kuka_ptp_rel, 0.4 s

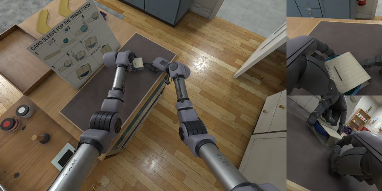R joints 32 -2 63 48 -54 -59, 674 -107 1, 29 30 -91, 64 65 42, 0, tips 33 78 95, 26 110 121, 5 40 64, -11 38 59, -27 36 54. L joints 46 -17 43 5 -52 13, 705 6 38, -6 -42 -90, -100 4 5, 60, tips 14 5 125, 25 -95 126, 5 -43 71, -11 -40 63, -27 -38 57. Torso joints 480. Base. Camera 216 -5 727, 36 -3 -93, -9 -100 0

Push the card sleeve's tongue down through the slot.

R: PTP_REL {A1 -0.26, A2 0.33, A3 0.46, A4 0.25, A5 -0.25, A6 0.06}
L: PTP_REL {A1 0.13, A2 -0.04, A3 -0.30, A4 -0.02, A5 0.18, A6 0.05}
L: GRIP(44.9)
L: SET_thumb({thumb_x 0.7, thumb_y 6.3, thumb_z -0.8})
L: SET_index({index_x 0.9, index_y -5.0, index_z -0.3})
L: SET_middle({middle_x 0.0, middle_y 0.0, middle_z -2.1})
L: SET_ring({ring_x 0.0, ring_y 0.2, ring_z -2.3})
L: SET_little({little_x 0.0, little_y 0.0, little_z -1.0})
